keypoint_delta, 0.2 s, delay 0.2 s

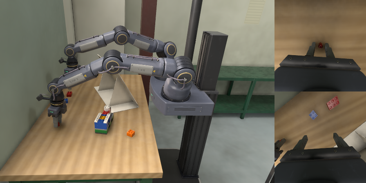R -385 508 1127, 0 100 0, 33 0 94, 91. L -406 620 859, -12 99 1, 9 0 100, 33. Base. Camera 1439, 2 43 90, 100 -4 0

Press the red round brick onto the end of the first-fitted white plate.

R500500500 L500500500497501468503500533 B500500500
